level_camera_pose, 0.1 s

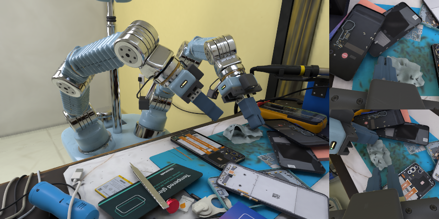R 114 191 499, 76 65 3, 15 -13 -98, 15. L 230 230 536, 34 71 -62, -88 0 -48, 2. Camera 1031, 1 35 94, 100 -2 0
R528548375576565503515487402015 L558558384534571438412500452002

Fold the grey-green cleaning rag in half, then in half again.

R536551373578562501512486402015 L558558384534571438412500452000
